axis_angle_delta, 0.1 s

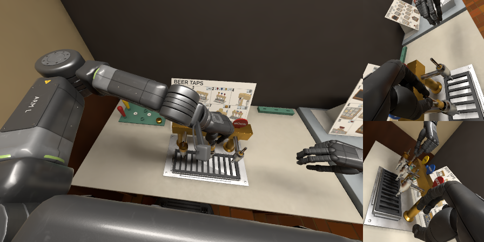R 251 -387 222, 14 38 -91, 31 86 40, 26, tips 15 26 124, 24 67 126, 7 68 126, -10 40 66, -21 39 60. L 281 -87 257, 4 -8 -100, -34 94 -9, 0, tips 16 -36 124, 16 -54 126, 6 -45 65, -11 -42 58, -22 -42 52. Base. Head 7 52. Camera 75 6 627, 60 7 -80, 12 -99 0

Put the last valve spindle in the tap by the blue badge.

right position: 0.0 0.0 0.0; gripper: 2.6; thumb: 0.0 -0.1 0.0; index: 0.0 -0.1 0.0; middle: 0.0 0.0 0.0; ring: 0.0 0.0 0.0; little: 0.0 0.0 0.0
left position: 0.0 0.0 -0.1; thumb: 0.1 -0.7 -0.2; index: 0.1 0.8 -0.3; ring: 0.0 0.0 0.0; little: 0.0 0.0 0.0
head: -0.1 0.0
